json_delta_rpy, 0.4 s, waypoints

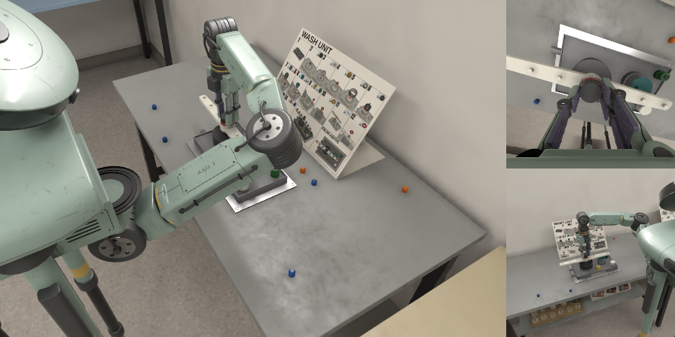R 612 275 148, 0 0 -100, 27 -96 0, 34. Base. Camera 214 -572 824, 36 63 -69, 87 -50 0

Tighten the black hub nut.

{"arm": {"position": {"x": 0.5, "y": 0.9, "z": 0.0}, "rotation": {"roll": 0.0, "pitch": 0.0, "yaw": -9.3}, "grip": 0.22}, "base": {"forward": 0.1, "left": 0.0, "turn_left": 0.0}}
